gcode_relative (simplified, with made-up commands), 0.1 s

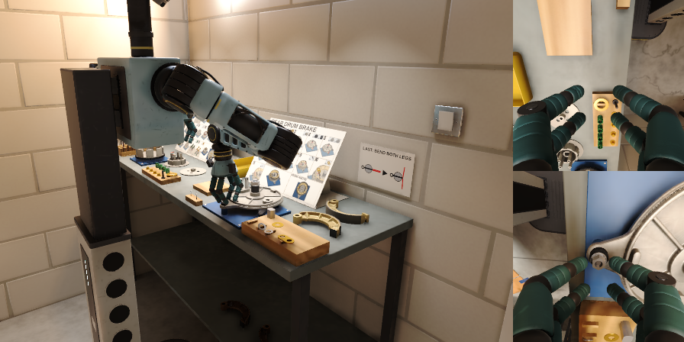R 283 -49 72, 2 -10 -99, 99 14 1, 23, tips 18 -20 131, 19 20 131, -19 18 131, -19 -18 131. L 303 335 200, -1 0 -100, -100 -2 1, 32, tips 19 24 131, 19 -24 131, -19 -24 131, -19 23 131. Base. Camera -319 -1090 527, 55 79 -29, 82 -57 0

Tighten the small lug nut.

T1 G91 G1 X2.9 Y1.9 Z0.3 A-0.4 B0.3 C11.5 S23.2
